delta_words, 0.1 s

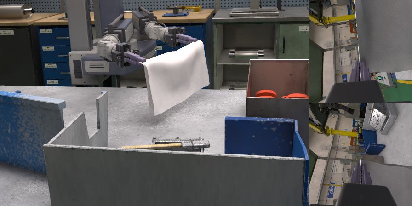R -58 324 1427, 60 7 -80, -6 100 4, 2. L 147 324 1758, 65 7 -76, 0 100 9, 2. Camera 550, -2 31 95, 100 5 0

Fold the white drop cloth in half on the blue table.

R right 0 close 2 L right 0 tipaway 0 close 2
